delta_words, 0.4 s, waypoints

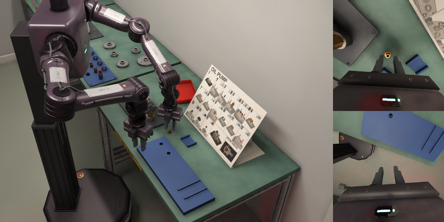R -112 1085 1102, 0 100 0, 82 0 -58, 29. L 15 1239 1386, 0 100 0, 94 0 -35, 28. Base. Camera 1256, 0 63 77, 100 0 0

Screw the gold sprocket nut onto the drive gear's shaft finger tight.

R right 0 L left 1 away 2 tipaway 0 B500500500
